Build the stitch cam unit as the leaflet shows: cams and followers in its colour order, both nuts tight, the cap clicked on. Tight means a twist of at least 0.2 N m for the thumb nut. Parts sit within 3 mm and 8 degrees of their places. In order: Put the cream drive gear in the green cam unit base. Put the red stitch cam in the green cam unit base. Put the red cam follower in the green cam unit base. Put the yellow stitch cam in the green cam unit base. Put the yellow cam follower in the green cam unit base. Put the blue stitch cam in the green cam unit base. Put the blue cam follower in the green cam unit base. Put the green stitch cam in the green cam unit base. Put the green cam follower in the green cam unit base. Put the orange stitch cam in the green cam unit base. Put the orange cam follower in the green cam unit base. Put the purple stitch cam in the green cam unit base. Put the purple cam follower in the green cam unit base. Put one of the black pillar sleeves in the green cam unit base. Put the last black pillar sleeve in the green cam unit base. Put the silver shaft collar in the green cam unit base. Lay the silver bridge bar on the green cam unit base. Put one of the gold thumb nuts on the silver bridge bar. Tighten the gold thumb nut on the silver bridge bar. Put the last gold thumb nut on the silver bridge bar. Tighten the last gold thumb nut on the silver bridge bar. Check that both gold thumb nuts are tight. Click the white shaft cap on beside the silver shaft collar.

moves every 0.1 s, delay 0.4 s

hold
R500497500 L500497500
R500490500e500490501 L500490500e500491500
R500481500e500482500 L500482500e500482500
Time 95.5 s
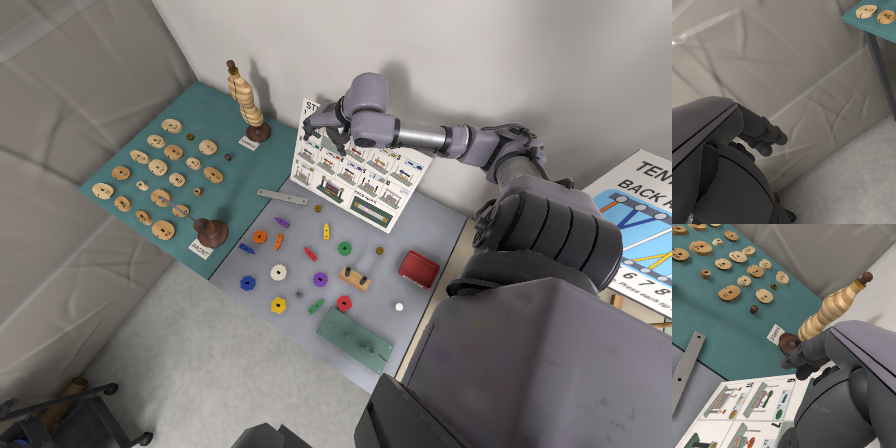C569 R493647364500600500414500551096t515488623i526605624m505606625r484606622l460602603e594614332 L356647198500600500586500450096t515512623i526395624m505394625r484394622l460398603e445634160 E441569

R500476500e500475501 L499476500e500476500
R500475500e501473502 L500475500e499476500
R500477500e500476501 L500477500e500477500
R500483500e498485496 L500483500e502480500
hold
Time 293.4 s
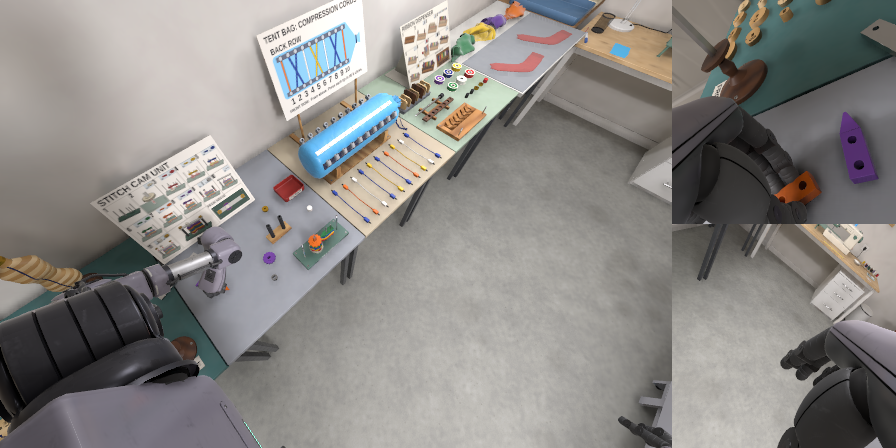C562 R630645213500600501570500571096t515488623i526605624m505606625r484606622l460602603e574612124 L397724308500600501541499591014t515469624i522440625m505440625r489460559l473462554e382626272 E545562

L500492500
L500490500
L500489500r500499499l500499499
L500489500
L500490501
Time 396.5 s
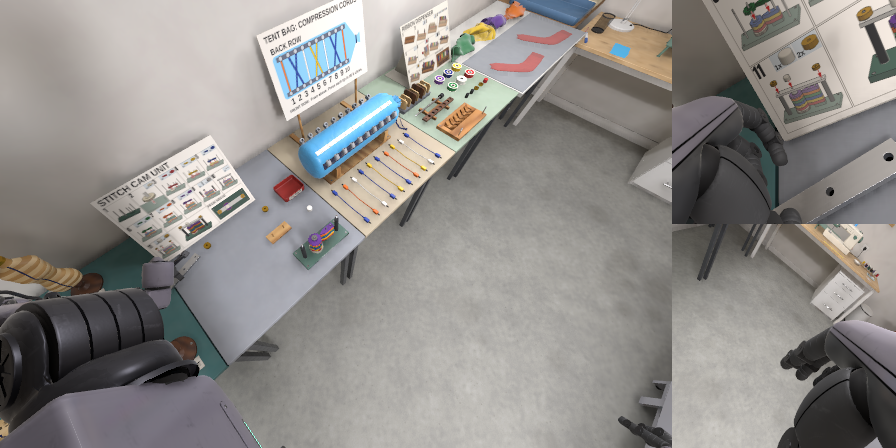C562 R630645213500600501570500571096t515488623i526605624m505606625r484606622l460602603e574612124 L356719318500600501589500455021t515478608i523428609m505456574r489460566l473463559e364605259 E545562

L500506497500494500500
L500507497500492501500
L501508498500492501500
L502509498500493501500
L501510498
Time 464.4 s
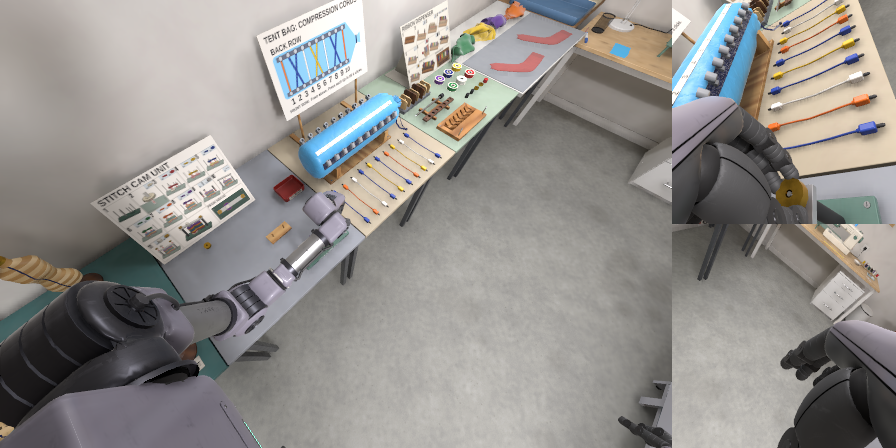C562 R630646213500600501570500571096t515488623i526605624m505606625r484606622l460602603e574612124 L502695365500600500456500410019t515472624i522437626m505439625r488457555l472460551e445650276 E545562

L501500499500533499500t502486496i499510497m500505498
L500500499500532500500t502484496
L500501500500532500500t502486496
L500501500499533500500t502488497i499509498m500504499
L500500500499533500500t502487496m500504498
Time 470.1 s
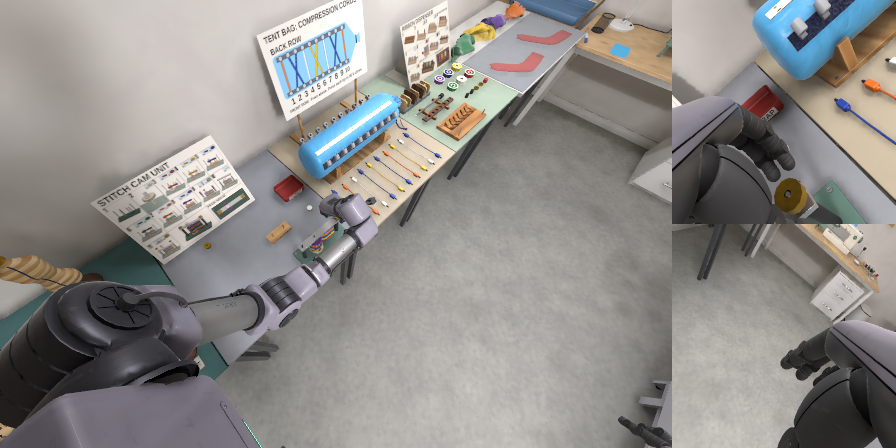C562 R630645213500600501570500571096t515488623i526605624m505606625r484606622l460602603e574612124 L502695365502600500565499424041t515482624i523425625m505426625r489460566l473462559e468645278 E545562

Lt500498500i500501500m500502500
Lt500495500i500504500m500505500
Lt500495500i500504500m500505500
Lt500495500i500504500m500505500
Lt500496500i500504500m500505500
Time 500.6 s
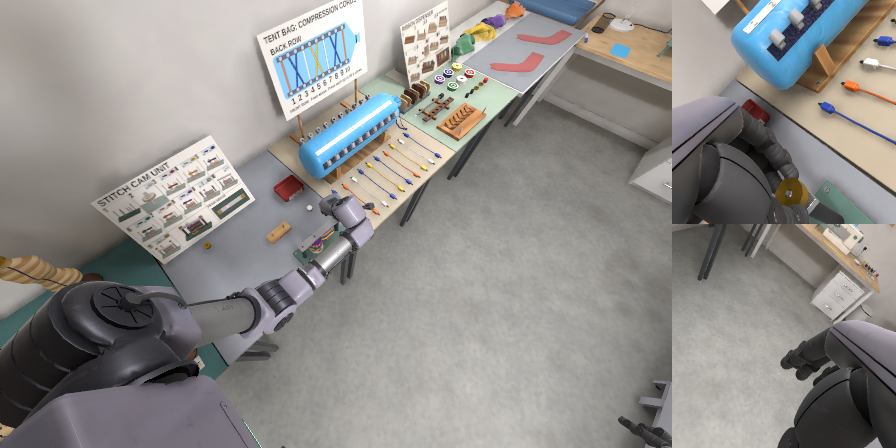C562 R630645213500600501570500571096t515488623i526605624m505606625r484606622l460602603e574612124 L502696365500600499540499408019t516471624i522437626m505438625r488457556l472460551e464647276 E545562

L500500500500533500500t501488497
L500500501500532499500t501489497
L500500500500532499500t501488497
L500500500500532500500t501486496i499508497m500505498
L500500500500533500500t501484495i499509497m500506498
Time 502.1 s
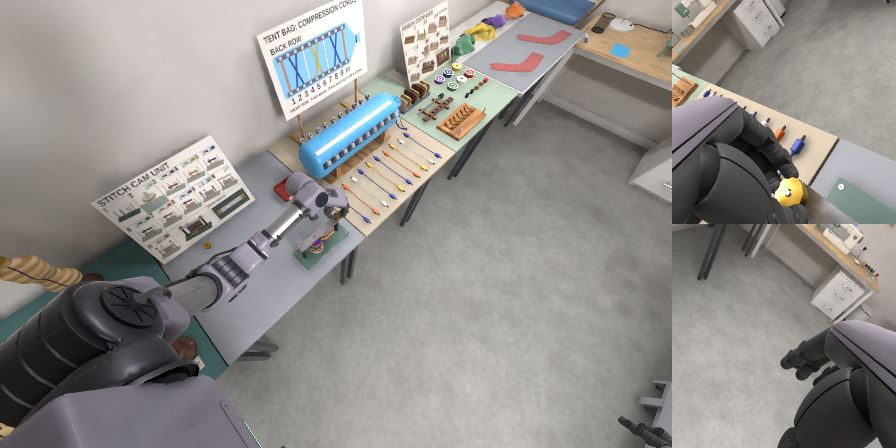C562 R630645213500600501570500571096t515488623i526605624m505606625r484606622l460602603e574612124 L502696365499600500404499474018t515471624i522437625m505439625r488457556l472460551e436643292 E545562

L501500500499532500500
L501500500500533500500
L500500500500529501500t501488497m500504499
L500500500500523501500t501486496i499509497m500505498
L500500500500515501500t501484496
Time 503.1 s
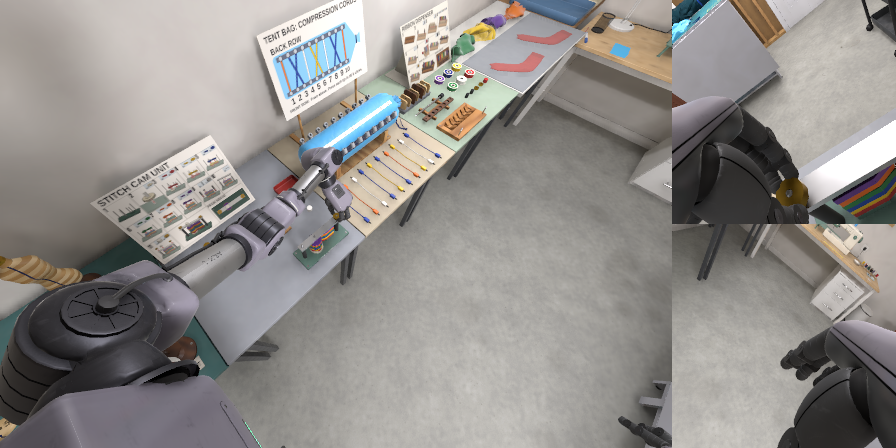C562 R630645213500600501570500571096t515488623i526605624m505606625r484606622l460602603e574612124 L502696365499600500428500569018t516471624i522437625m505439625r488457556l472460551e459626313 E545562

Lt501500500i500501500m500501500
Lt500501500i500499500m500499500
hold
Lt500501500i500499500m500499500
Li500499500m500499500
Lt500505500i501495500m500494500
Lt499507500i501492500m500489500r500502504l500501504
Lt499507500i501492500m500490500r500501505l501503505
Lr500501505l501502506
Lr500501505l500501505
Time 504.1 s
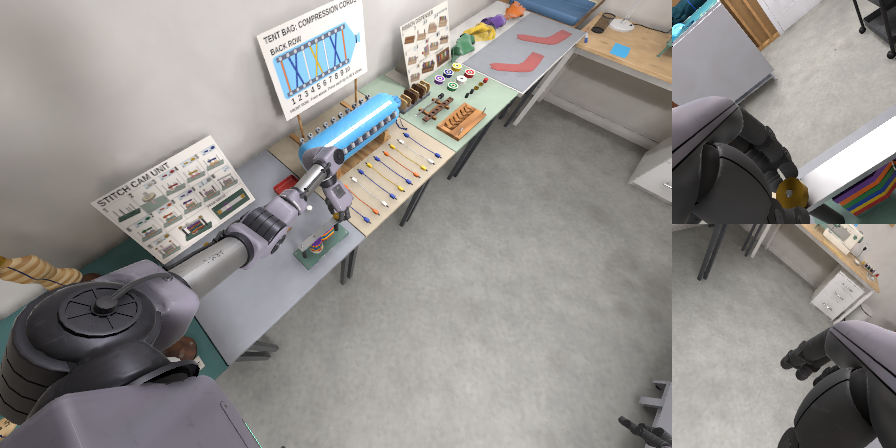C562 R630645213500600501570500571096t515488623i526605624m505606625r484606622l460602603e574612124 L502696365499600500429499570023t516474624i522435626m505437625r488457556l472460551e460626313 E545562

Lr500501505
L500500500500496500500r500501504l500500502
L500500500500488500500
L500500500500478500500r500501501
L500500500500468500500
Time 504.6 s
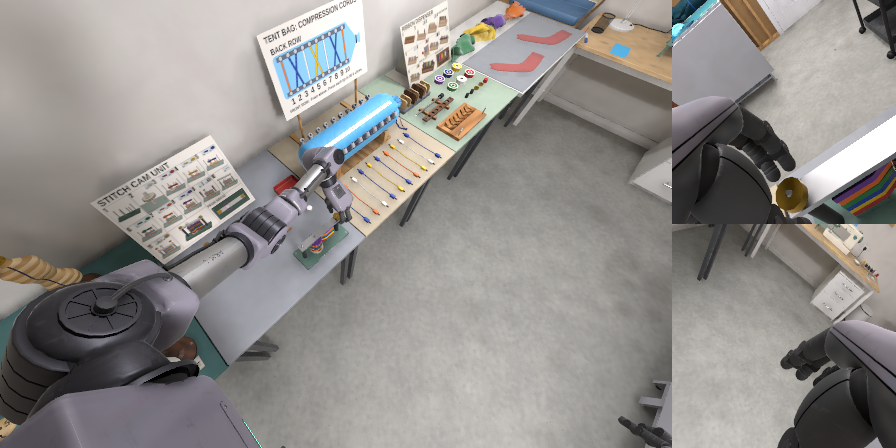C562 R630645213500600501570500571096t515488623i526605624m505606625r484606622l460602603e574612124 L502696365499600500429499570040t515481624i523426626m505426625r488458562l473462557e460626313 E545562

L499500500500461499500
L499501499500458499500
L500501499500458499500
L501500500501458500500
L500500500501458500500
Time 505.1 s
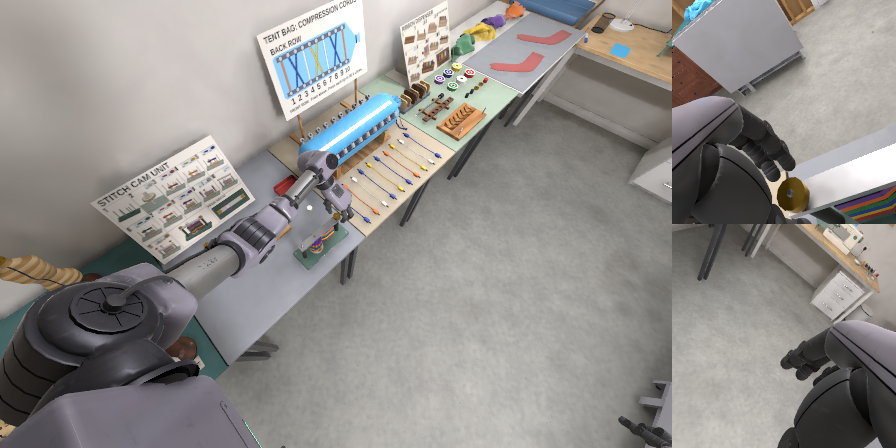C562 R630645213500600501570500571096t515488623i526605624m505606625r484606622l460602603e574612124 L502696365498600500412499548041t515481624i523425626m505426625r489460566l473462559e451632308 E545562

L500500500501458499500
L500500500501459499500
L500501499501458500500
L500501499500458501500
L501501500500458501500
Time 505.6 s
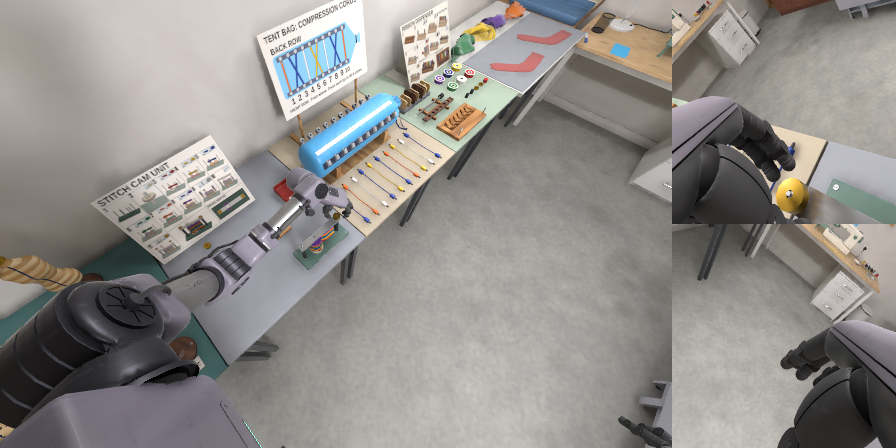C562 R630645213500600501570500571096t515488623i526605624m505606625r484606622l460602603e574612124 L502696365499600499403498476041t515482624i523425626m505426625r489460566l473462559e437643293 E545562

L500500501501459501500
L500500500501459501500
L500500500501458501500
L501500500501459501500
L501500500500458501500
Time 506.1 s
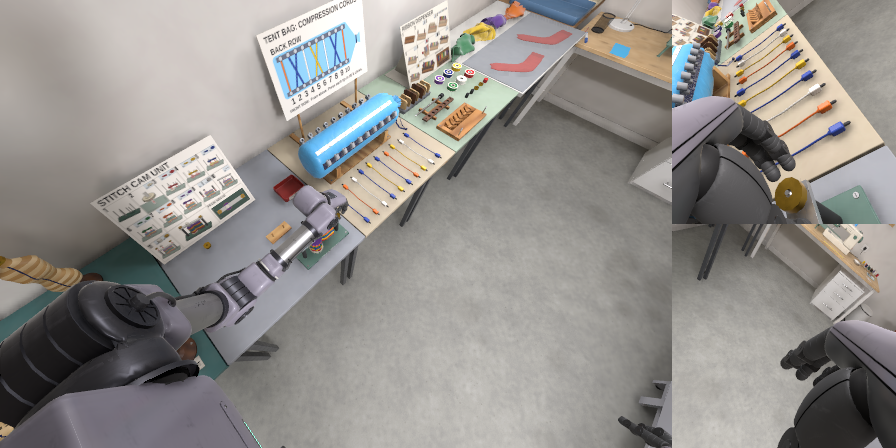C562 R630645213500600501570500571096t515488623i526605624m505606625r484606622l460602603e574612124 L502696365500600498444499417041t515482624i523425626m505426625r489460566l473462559e442649279 E545562

L500500500500458501500
L500500501500458501500
L500500500500458502500
L501499500500463502500
L501499500500471501500
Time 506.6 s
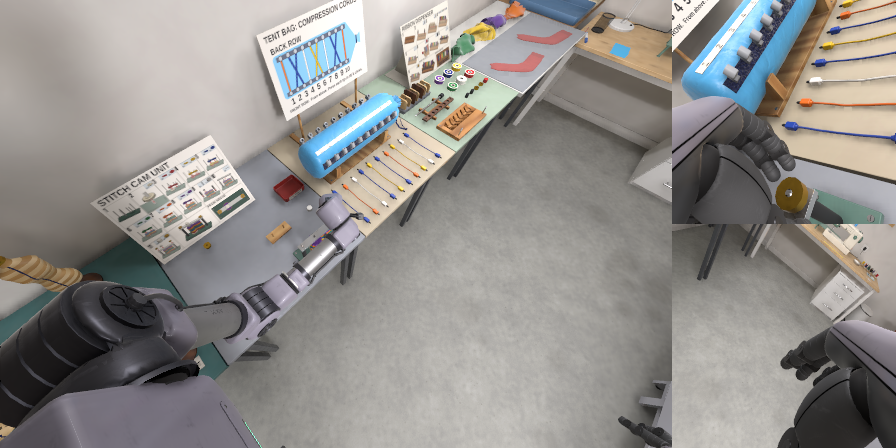C562 R630645213500600500570500571096t515488623i526605624m505606625r484606622l460602603e574612124 L502696365502600499513499401041t515482624i523425626m505426625r489460566l473462559e457649274 E545562

L500500500500480501500
hold
hold
hold
Lt500496500i500504500m500503500
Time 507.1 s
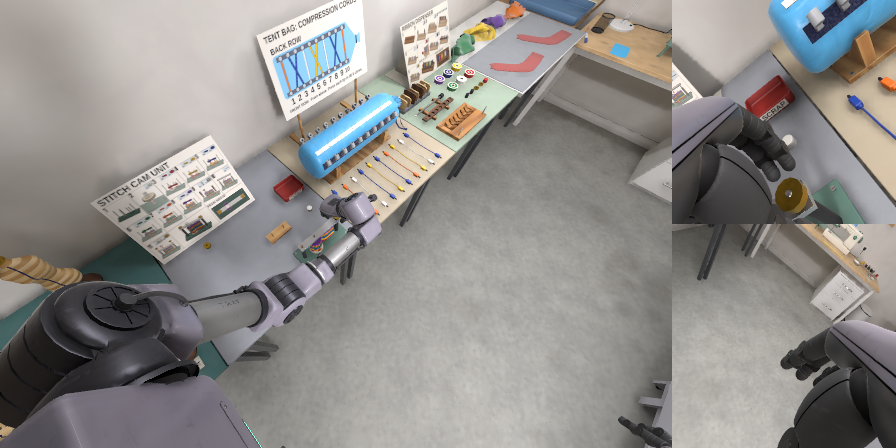C562 R630645213500600501570500571096t515488623i526605624m505606625r484606622l460602603e574612124 L502696365502600500571499430041t515482624i523425626m505426625r489460566l473462559e471643281 E545562

Lt500495500i499506500m500505500
Lt500495500i499506500
Lt500495500i499506500m500505500
Lt500496500i499506500m500505500
Lt500496500i499506500m500505500
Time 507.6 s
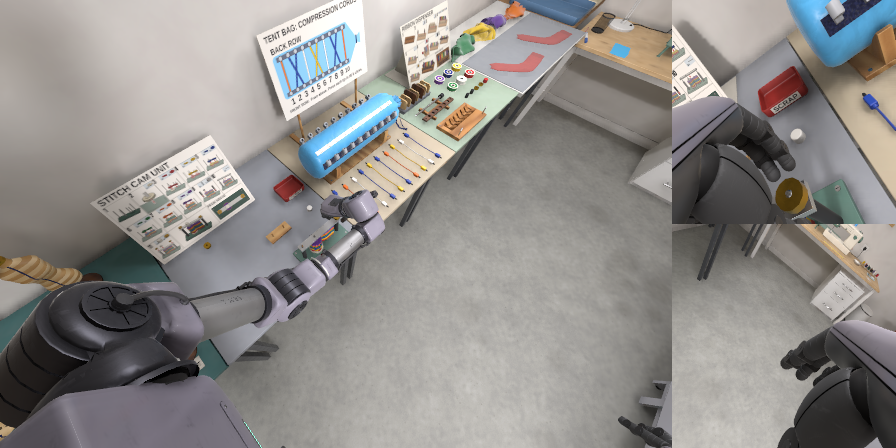C562 R630645213500600501570500571096t515488623i526605624m505606625r484606622l460602603e574612124 L502696365501600500577500436040t515481624i523426626m505426625r489460566l473462559e473642282 E545562

Lt500495500i499506500m500505500
Lt500495500i500502499m500505500
Lt500500499i500501499m500505500
Lt500497499i500505499m500501500
Lt501491498i499508499m500503499r500500499l500500499
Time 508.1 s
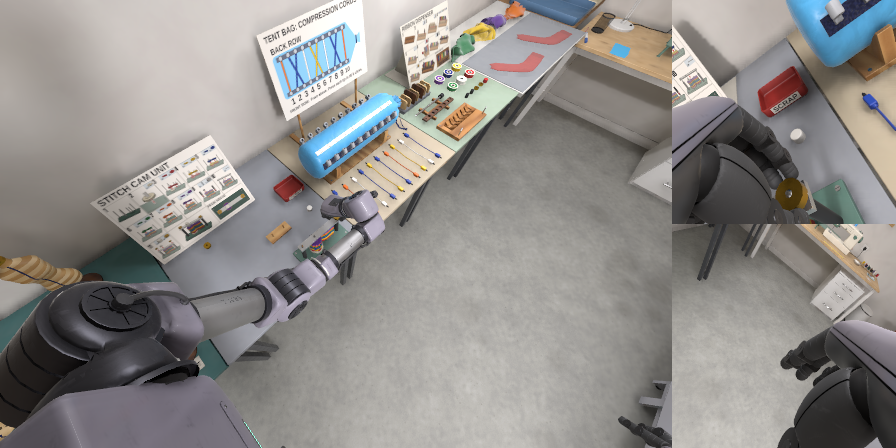C562 R630645213500600501570500571096t515488623i526605624m505606625r484606622l460602603e574612124 L502696365501600500577500436024t515474625i522436626m505434625r489460566l473462559e473642282 E545562

Lt502484496i499511497m500505497r500500497l500500497
Lt502480494i499512496m500507496
Lr500500497l500500498
L500500500500503500500r500500497l500500498
L500500500500509500500t503482495l500500498
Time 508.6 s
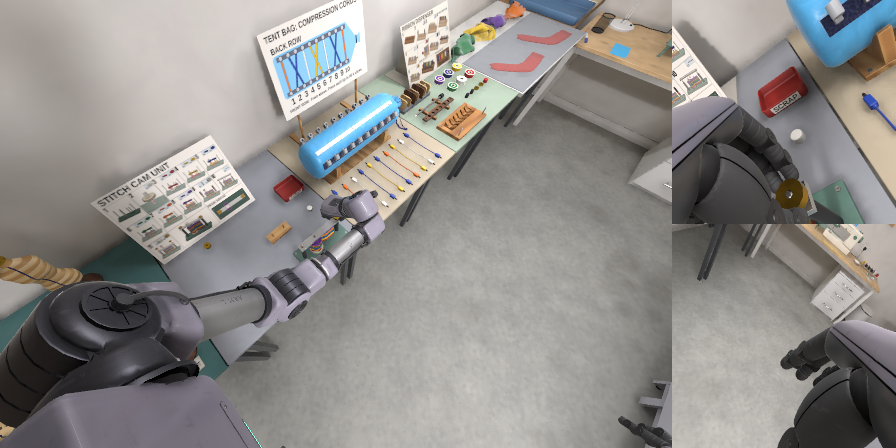C562 R630645213500600501570500571096t515488623i526605624m505606625r484606622l460602603e574612124 L502696365501600500577500436020t515472624i522437626m505438626r489460565l473462559e473642282 E545562

L500500500500518500500r500500497l500500498
L500500500500526500500
L500500500500530500500r500499497l500499498
L501500500500532500500
L500500500500532500500
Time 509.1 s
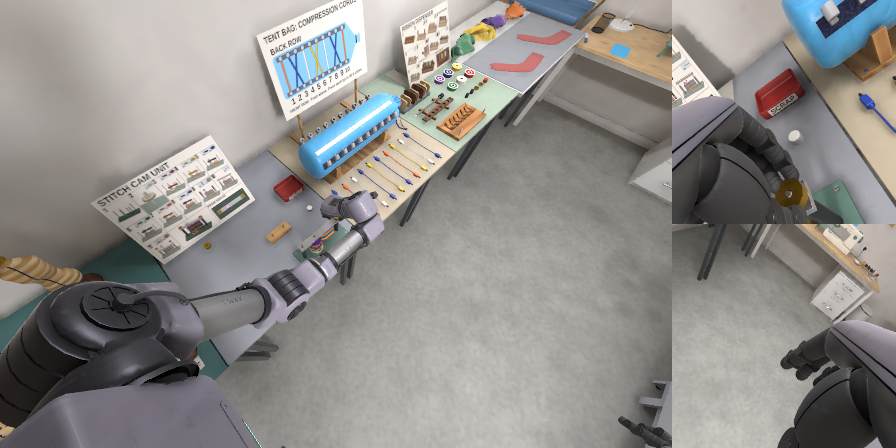C562 R630645213500600501570500571096t515488623i526605624m505606625r484606622l460602603e574612124 L502696365501600500573500432018t514471624i522437626m505439625r489460561l473462555e472642281 E545562

L500500500500532499500t502482495m500506498r500499499l500499498
L500500500500533499500
L501500500500533500500
L501500500500532500500r500499499l500499500
L501500500500532500500
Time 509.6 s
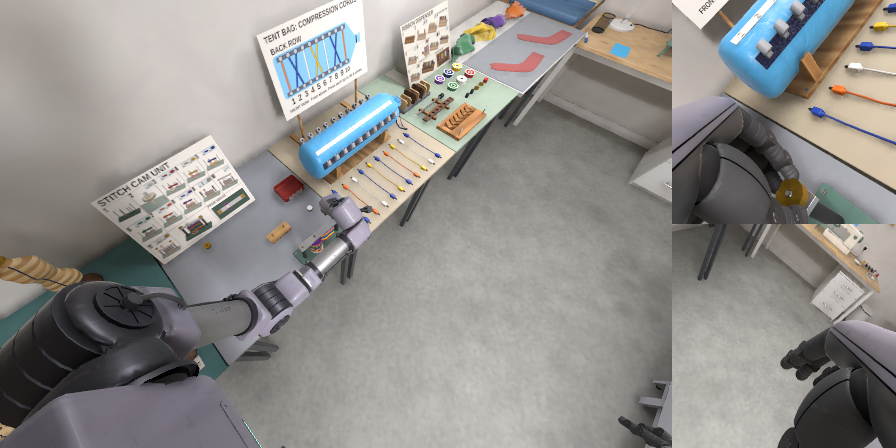C562 R630645213500600501570500571096t515488623i526605624m505606625r484606622l460602603e574612124 L502696365500600500525500403018t515471624i522437626m505439624r488459557l473461552e459649274 E545562

L500500500499533499500
L500500500499532499500
L500500500500533500500
L500500500500532500500
L500500500500532500500
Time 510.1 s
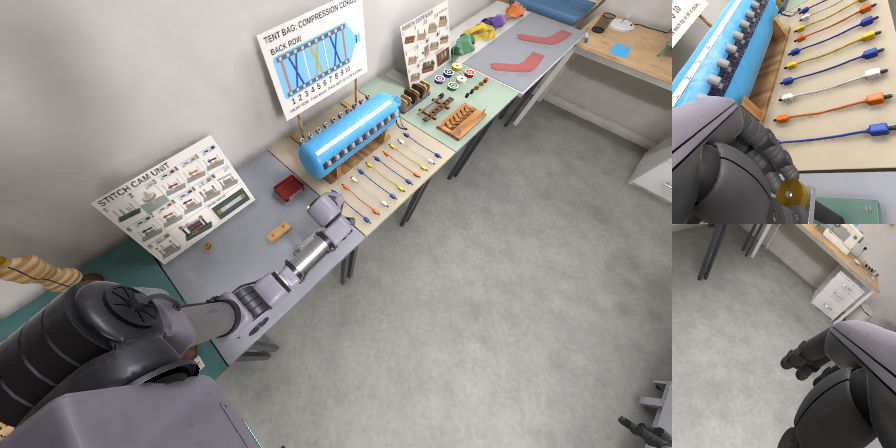C562 R630646213500600501570500571096t515488623i526605624m505606625r484606622l460602603e574612124 L502696365500600500468499405018t514471624i522438626m505439625r488457556l472460551e447650276 E545562

L500500500499532499500
L500500500499533500500
L500500500499533500500
L500500500500532500500
L500500500500532500500
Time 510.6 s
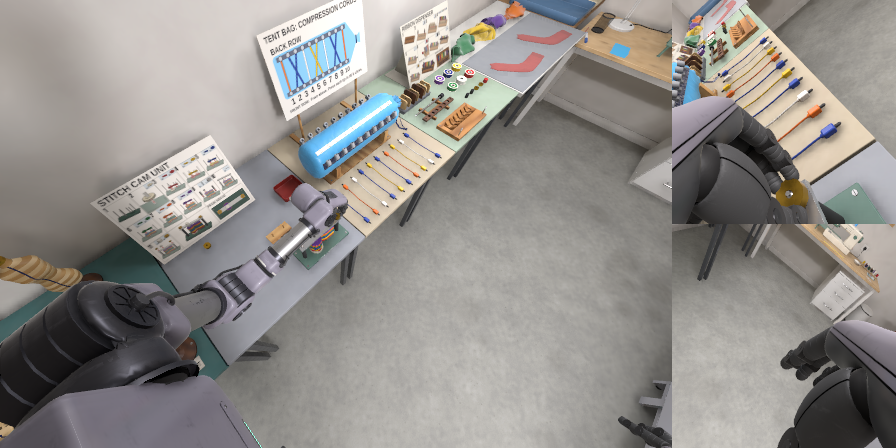C562 R630646213500600501570500571096t515488623i526605624m505606625r484606622l460602603e574612124 L502696365499600500422499438018t515471624i522438626m505439625r488457556l472460551e437647285 E545562

L500500500499532500500
L500500500499533500500
L500500500499533500500
L500500500500533500500
L500500500500533500500
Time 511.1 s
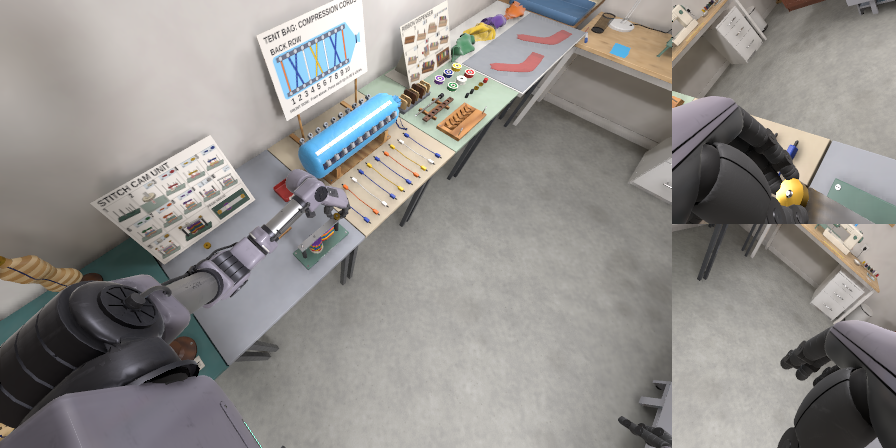C562 R630645213500600501570500571096t515488623i526605624m505606625r484606622l460602603e574612124 L502696365499600500400499491018t515471624i522438626m505439625r488457556l472460551e438641297 E545562

L500500500500533500500
L500500500499530501500
L500500500500523501500
L500500500500515501500
L500500500500507501500
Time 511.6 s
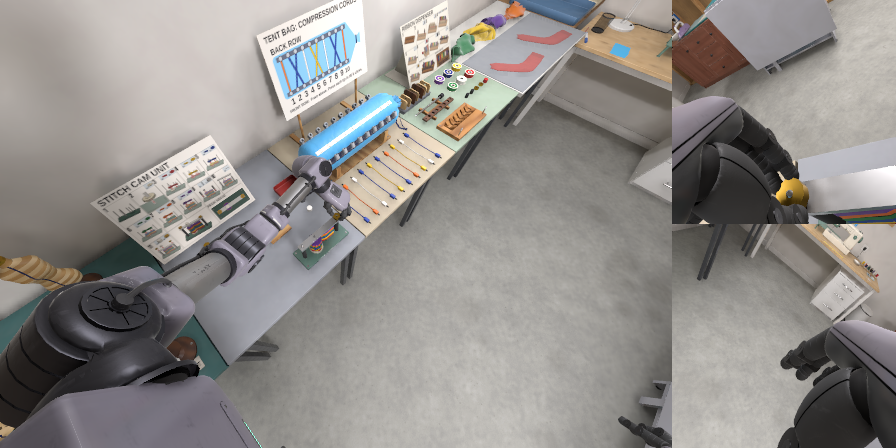C562 R630646213500600500570500571096t515488623i526605624m505606625r484606622l460602603e574612124 L502696365500600500409500541018t515471624i522437626m505439625r488457556l472460551e448634306 E545562

hold
hold
L500500500500506501500
L500500500500512500500
L500500500500515500500
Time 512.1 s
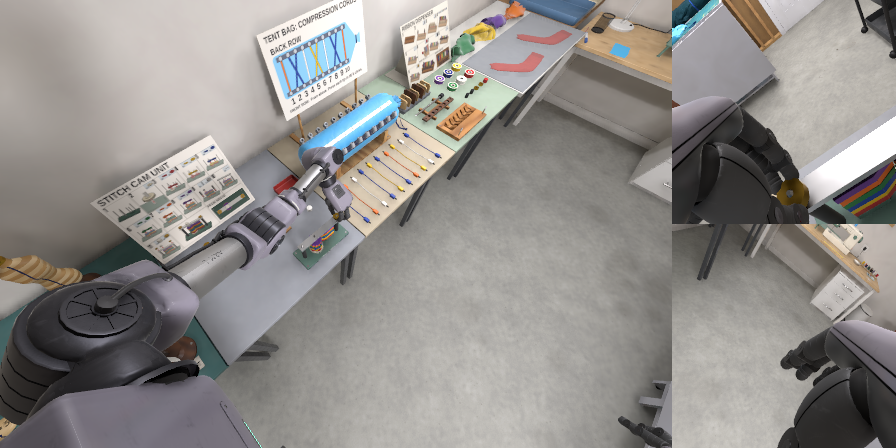C562 R630645213500600501570500571096t515488623i526605624m505606625r484606622l460602603e574612124 L502696365500600500429500570018t516471624i522437626m505439625r488457556l472460551e459626313 E545562

L499500500500514500500t499482494i499513496m500504498
L499500500500509501500
hold
hold
hold
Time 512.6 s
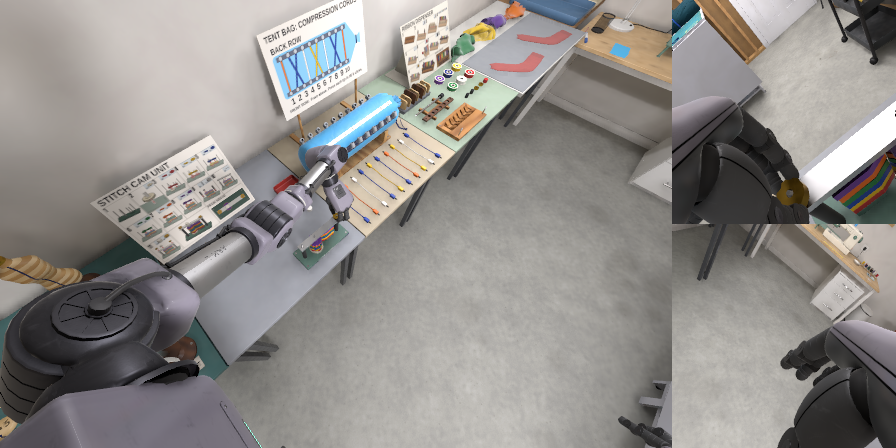C562 R630646213500600501570500571096t515488623i526605624m505606625r484606622l460602603e574612124 L502696365500600500439500579018t516471624i522437626m505440625r488457556l472460551e465621316 E545562

Lt500491498i499507498m500503499
Lt501500500i500501500m500501500
Lt500501500i500499500m500499500
hold
Lt499500500i500499500m500499500
Lt500501500i500499500m500499500
L500500500t500505500i500495500m500494500
Lt500508500i501491499m500489500r500502505l500501504
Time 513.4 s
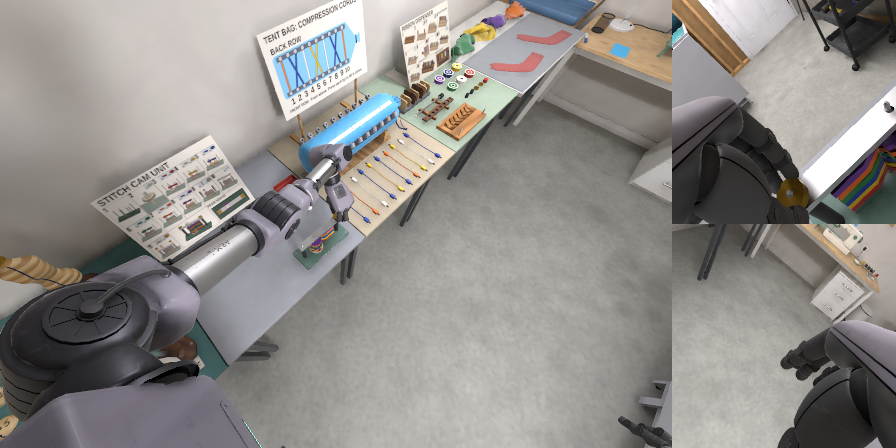C562 R630645213500600501570500571096t515488623i526605624m505606625r484606622l460602603e574612124 L502696365499600500445499583022t515473625i522435626m505437625r488457556l472460551e469617318 E545562

Lt500508500i501491499m500488500r500501505
Lt500504500m500493500r500501505l500501505
Li500498500m500498500r500501505l500501504
Lr500501505l500501504
L500500500500496500500
L500500500500487500500i500501500l500501501
L499501500500476500500
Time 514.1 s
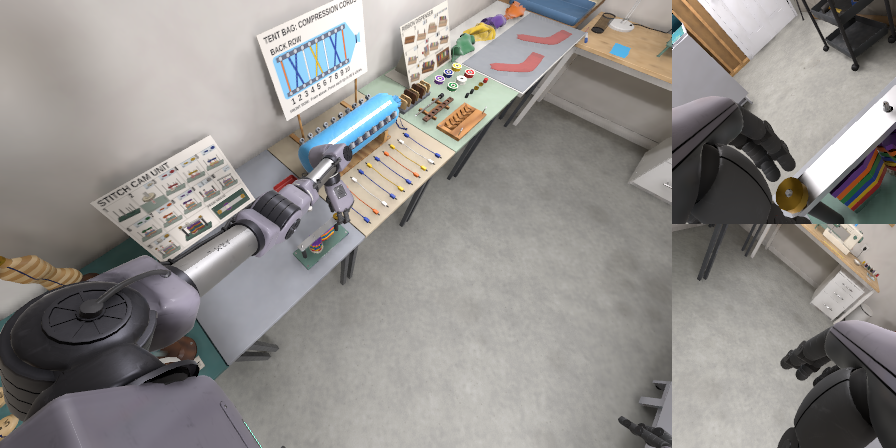C562 R630645213500600501570500571096t515488623i526605624m505606625r484606622l460602603e574612124 L502696365499600500445499583041t515481625i523425625m505425625r488459561l473461555e469617318 E545562

L499501500501465500500
L499500500500459499500
L500500499500455499500
L500500500500456499500
L500500499500456499500
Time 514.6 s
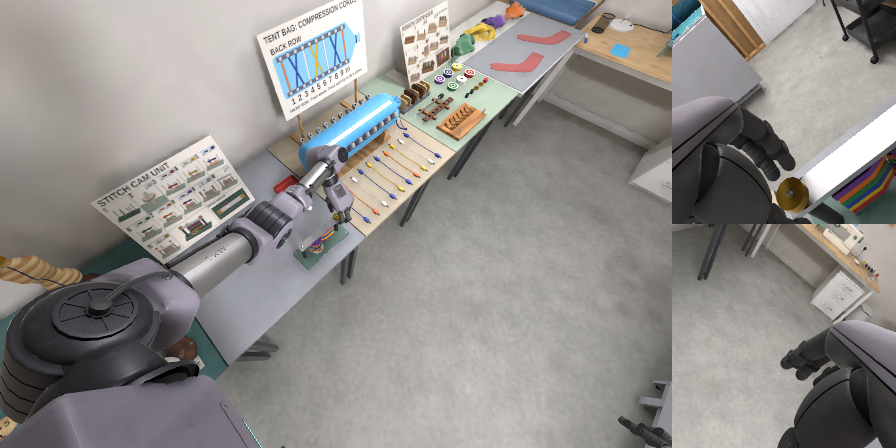C562 R630645213500600501570500571096t515488623i526605624m505606625r484606622l460602603e574612124 L502696365498600500431499573041t515481625i523425626m505425625r489460566l473462559e462625314 E545562

L500500499501456499500
L501500500501455499500
L501500500501455499500
L500500501501456499500
L500500500501455500500
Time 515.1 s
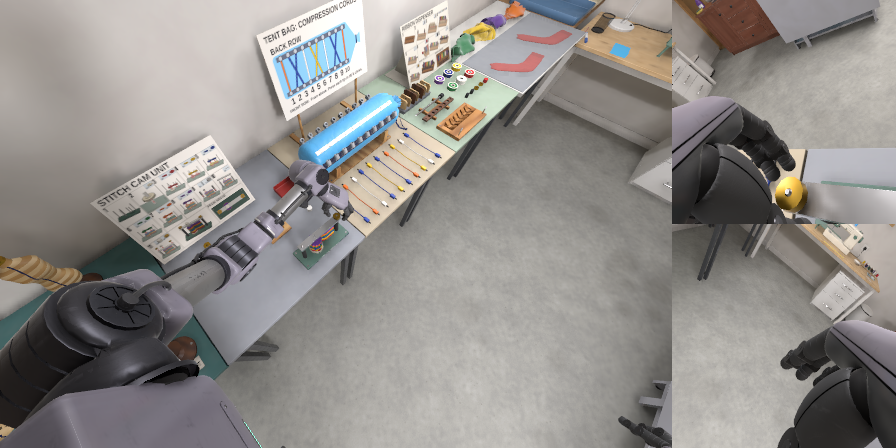C562 R630645213500600501570500571096t515488623i526605624m505606625r484606622l460602603e574612124 L502696365498600499400498507041t515481625i523425626m505425625r489460566l473463559e440639300 E545562

L500501500500455500500
L501500500501455501500
L500500500501456501500
L501500500501456501500
L501501501501456501500
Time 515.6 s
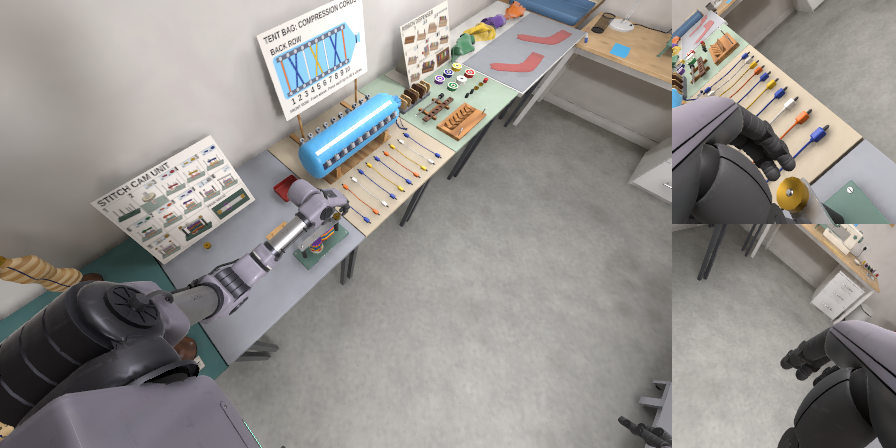C562 R630646213500600501570500571096t515488623i526605624m505606625r484606622l460602603e574612124 L502696365500600498425499434041t515481625i523425626m505425625r489460566l473463559e438648283 E545562

L502500501500456501500
L501500500500455501500
L500500500500455501500
L500500500500455501500
L501499500500460502500
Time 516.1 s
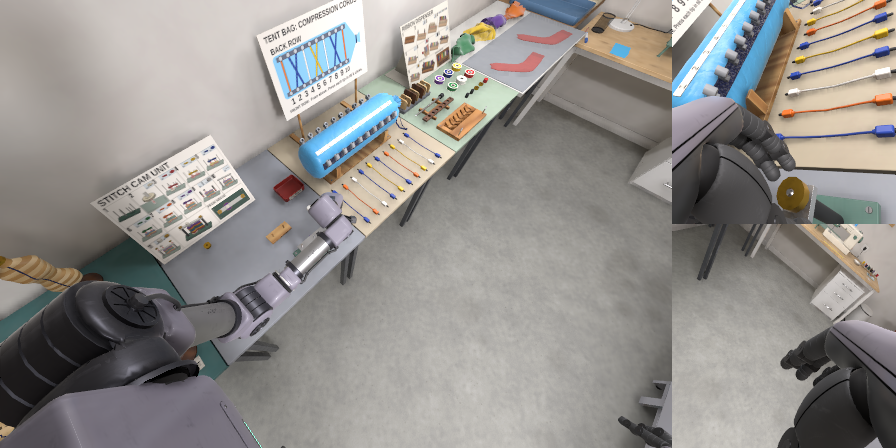C562 R630645213500600500570500571096t515488623i526605624m505606625r484606622l460602603e574612124 L502696365501600499493499400041t515481625i523425626m505425625r489460566l473463559e453650274 E545562

L501499500500469502500
L500500500500480501500
L500500500
hold
hold
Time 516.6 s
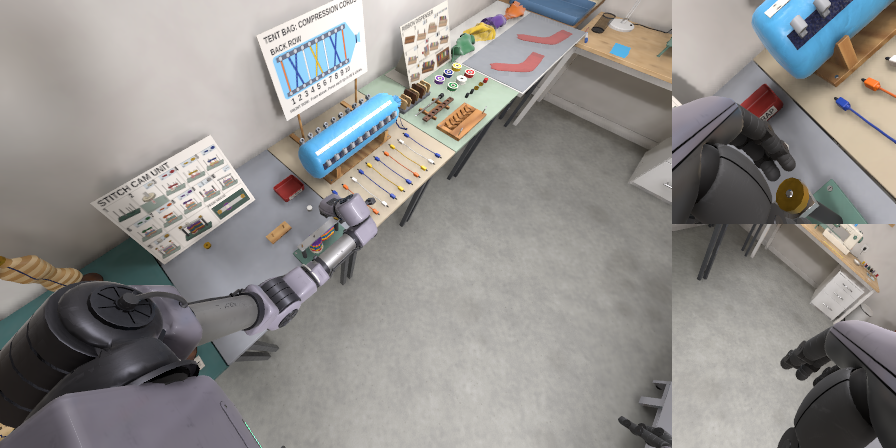C562 R630645213500600501570500571096t515488623i526605624m505606625r484606622l460602603e574612124 L502696365502600500564499423041t515481625i523425626m505425625r489460566l473463559e469644279 E545562

Lt500496500i500504500m500503501
Lt500494500i499506500m500504501
Li499506500m500505500
Lt500495500i499506500m500506500
Lt500495500i499506500m500506500
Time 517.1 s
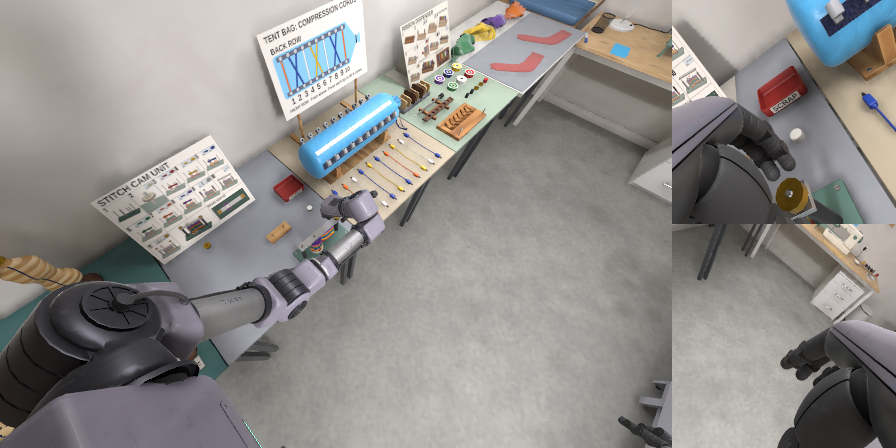C562 R630645213500600501570500571096t515488623i526605624m505606625r484606622l460602603e574612124 L502696365501600500577499436041t515481625i523426626m505425625r489460566l473463559e473642282 E545562

Lt500495500i499506500m500506500
L500499500500499500500t500495500i499506500m500506500
Lt500500499i500502500m500506500
L500500500i500501499m500503499
Lt501491498i499507498m500503498
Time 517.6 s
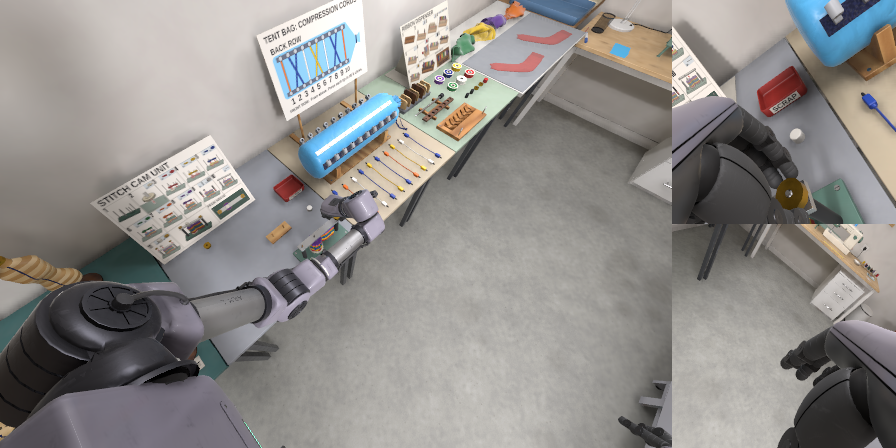C562 R630645213500600501570500571096t515488623i526605624m505606625r484606622l460602603e574612124 L502696365501600500577499436023t515473625i522436626m505435626r489460566l473463559e473642282 E545562

Lt501484496i499509497m500505497r500500497l500500498
Li499509498
Lm500506498r500500497l500500497
Lr500500497
L500500500500504500500i499509497l500500498
L500500500500510500500t502485496i499510497r500500497l500500498
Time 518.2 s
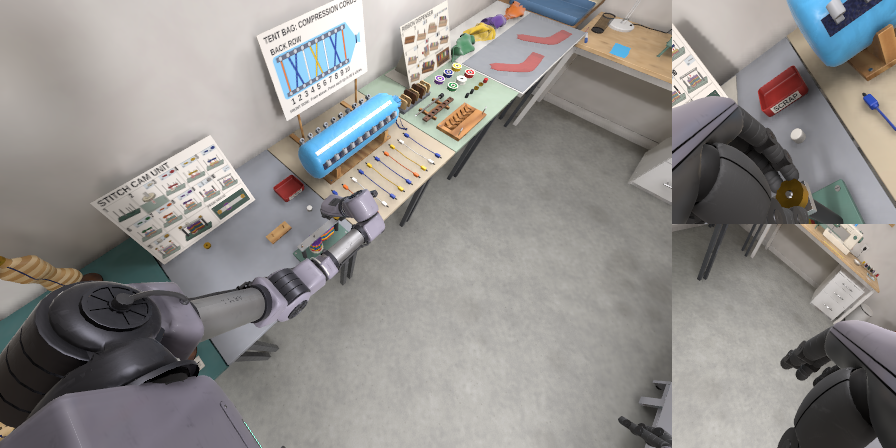C562 R630645213500600501570500571096t515488623i526605624m505606625r484606622l460602603e574612124 L502696365501600500577499436019t515472624i522437626m505437625r489460564l473463558e473642282 E545562

L500500500500518500500m500507497r500499497l500500498
L500500500500525500500l500499498
L500500500500531500500t500484496r500499498l500499498
L500500500500533500500t500482495i499511496r500499498l500499498
L500500500500533500500t499484496m500505498
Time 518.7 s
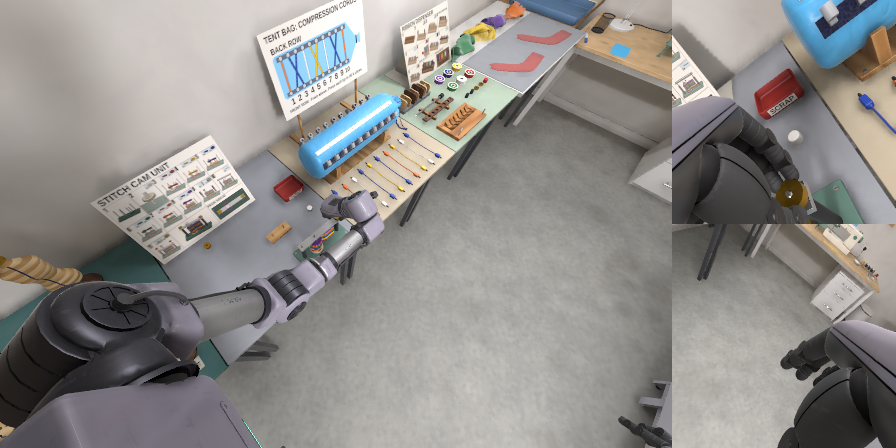C562 R630646213500600501570500571096t515488623i526605624m505606625r484606622l460602603e574612124 L502696365501600500571499430019t515472624i522437626m505438625r489460560l473463555e471643280 E545562

L501500500500533499500t499483495i499512496r500499499l500499499
L501500500500532499500t499482495i499513496m500506498r500499499
L501499500500532499500l500499499
L501499500500533500500l500499499
L502500500500533500500m500505498
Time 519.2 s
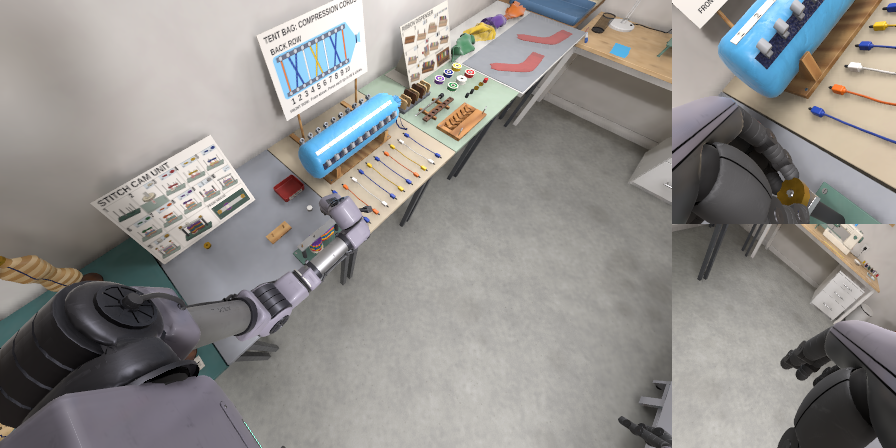C562 R630646213500600501570500571096t515488623i526605624m505606625r484606622l460602603e574612124 L502696365500600499530499404018t516471624i522437626m505439625r488458556l473461552e461648275 E545562

L502500500500533499500
L502500500500533499500
L502500499500533499500
L502500499500533500500t496482494m500503498
L502500499499533500500
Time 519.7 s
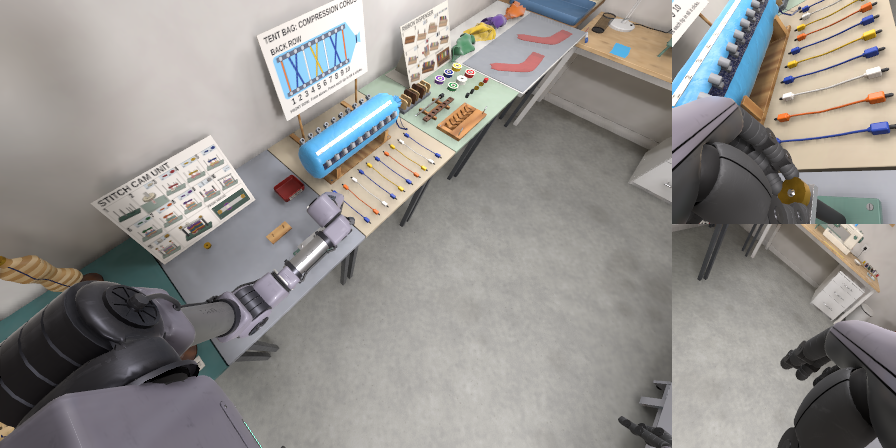C562 R630646213500600501570500571096t515488623i526605624m505606625r484606622l460602603e574612124 L502696365499600499473499404017t516471625i522436626m505440625r488457556l472460551e449650275 E545562

L502500499499533499500
L502500499499533499500
L502500499499533499500
L502500497499534500500
L502500497499533500500
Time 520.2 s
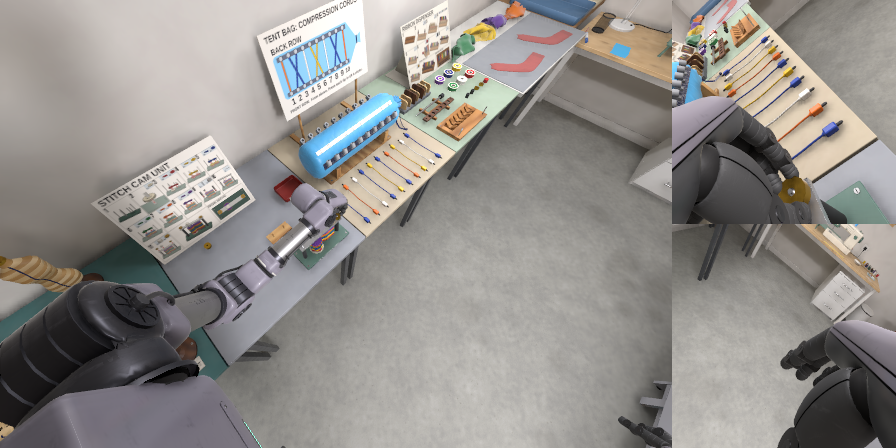C562 R630646213500600501570500571096t515488623i526605624m505606625r484606622l460602603e574612124 L502696365499600500422499438017t518471625i522436626m505441625r488457556l472460551e437647285 E545562

L501500498499534500500
L501500498499533500500
L500500498499533500500
L500500498499533501500
L500501497498534501500t501483495i499516495m500501500
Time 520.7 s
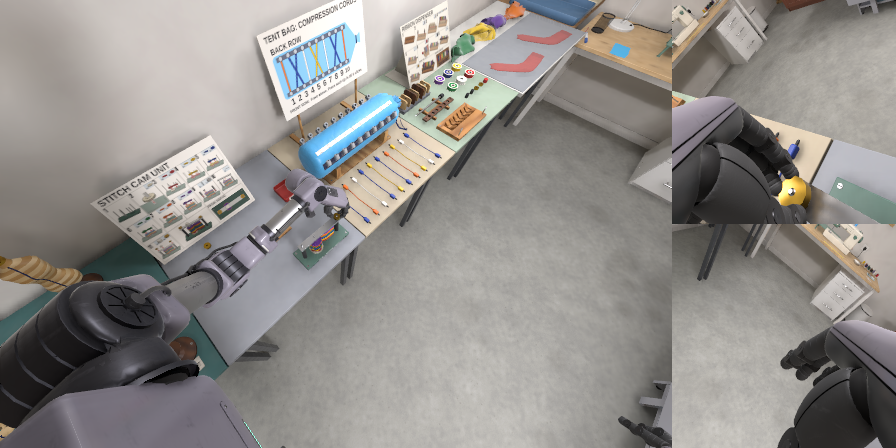C562 R630646213500600501570500571096t515488623i526605624m505606625r484606622l460602603e574612124 L502696366499600500401499485017t515471624i522436626m505441624r488457556l472460551e437642295 E545562

L500501496498534501500
L499501495499531501500
L498501495499525502500
L496502496499516502500t504485496m500503498
hold
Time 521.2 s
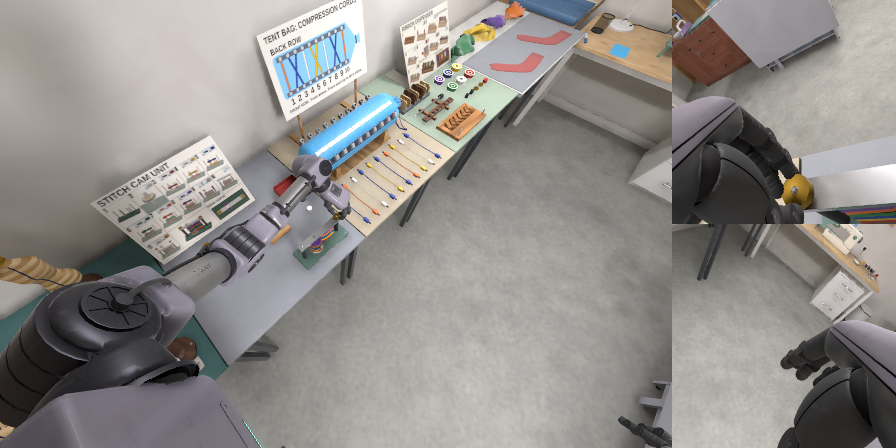C562 R630645213500600501570500571096t515488623i526605624m505606625r484606622l460602603e574612124 L502696366500600501409499541014t513469624i522436626m505444623r488457556l472460551e448634307 E545562

hold
hold
Lt502493498i499507498
Lt500500499i500501500m500499500
Lt500501500i500499500
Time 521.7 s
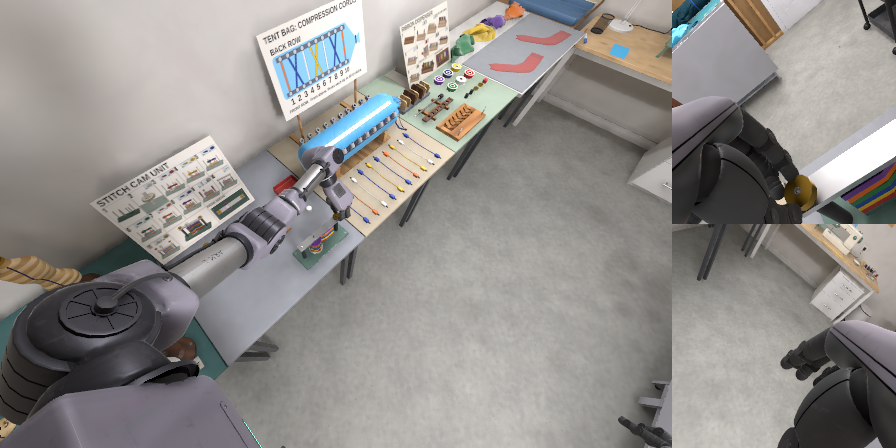C562 R630645213500600501570500571096t515488623i526605624m505606625r484606622l460602603e574612124 L503695366501600501429500570012t512468624i522437626m505446622r488457556l472460551e459626313 E545562

Lm500498500
Lt501500500i500500499
Lt501501500i500499500m500498501
Lt501505500i500496499m500494501
L497502498499500502500t503509500i501492499m500485502r500502505l500501504
L497501498t503511500i501491499m500480502r500503506l501503505
Lt502509500i501493500m500478502r500502508l501502506
Lt501504500m500492501l500501505
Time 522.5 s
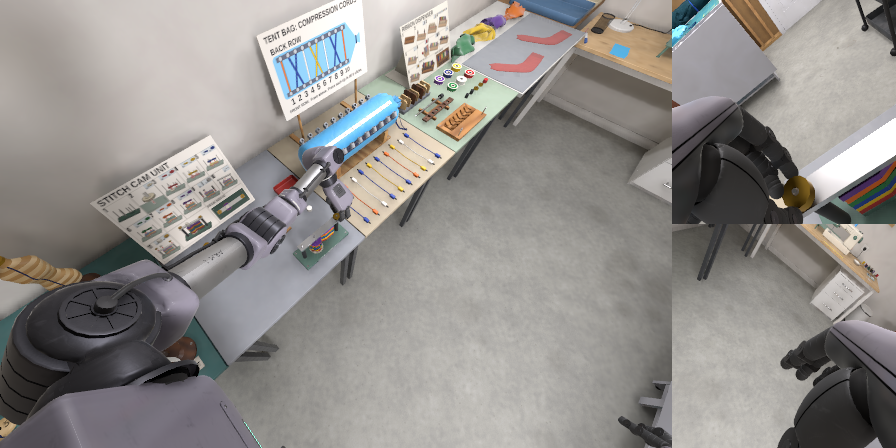C562 R630645213500600501570500571096t515488623i526605624m505606625r484606622l460602603e574612124 L503695366501600501429500570018t511471624i522434626m505444622r488457556l472460551e459626313 E545562

Lm500500501r500500504
L500500500500496500500l500500502
L500500500500489500500
L499501500500480500500m500501500
L499501500500471500500
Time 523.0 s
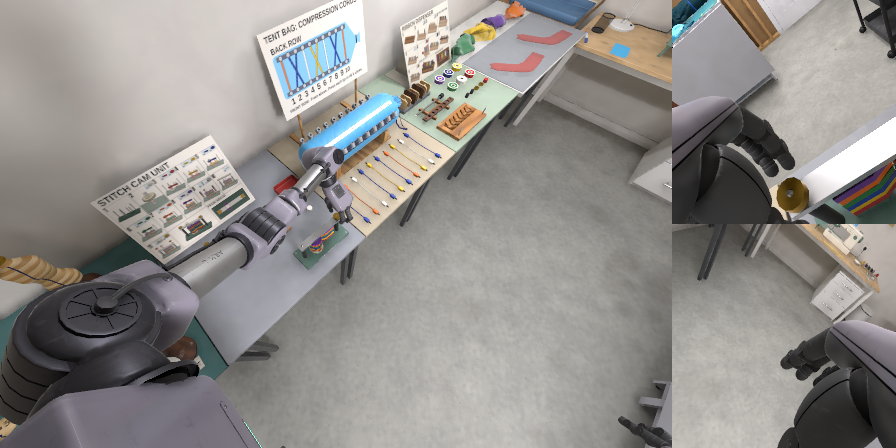C562 R630645213500600501570500571096t515488623i526605624m505606625r484606622l460602603e574612124 L502696365499600500429499570046t514483624i523424625m505420625r489460564l473463557e460626313 E545562

L499500500500466500500
L500500499500463499500
L500500499500467499500
L500500499500474499500
L500500500500483499500
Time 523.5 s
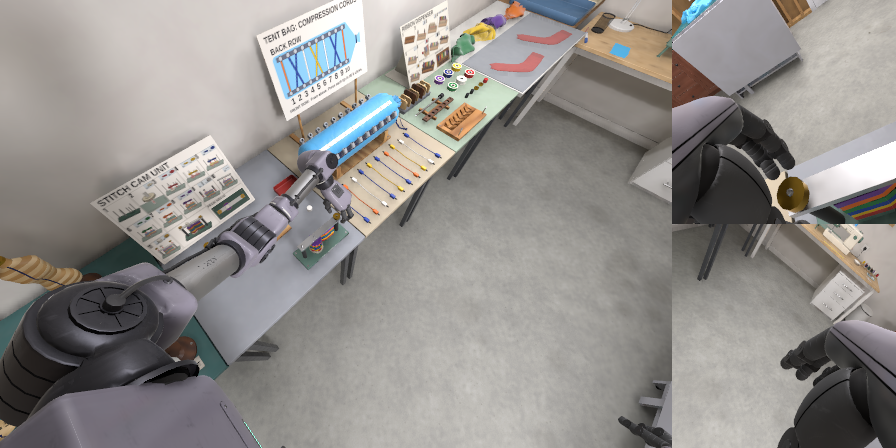C562 R630645213500600501570500571096t515488623i526605624m505606625r484606622l460602603e574612124 L502696365499600500413499550044t514483624i523424626m505424625r489460566l473463559e451632309 E545562

L500500500
hold
hold
Lt501497501i500504500m500503500
L500501500t501496501i499505500m500505500
